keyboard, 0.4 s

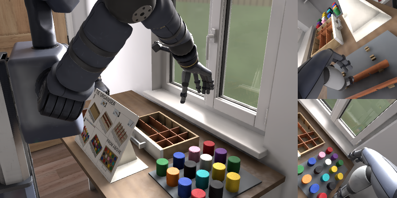R 141 346 874, 0 100 0, 63 0 77, 96, tips 15 -12 123, 21 106 124, 4 106 125, -13 107 122, -28 104 102. L -301 663 1548, 1 100 -2, -60 3 80, 15, tips 15 -32 124, 24 -62 126, 6 -62 125, -10 -40 66, -22 -39 59. Camera 753, -1 38 93, 100 2 0

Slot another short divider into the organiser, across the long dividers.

L> a5 f5
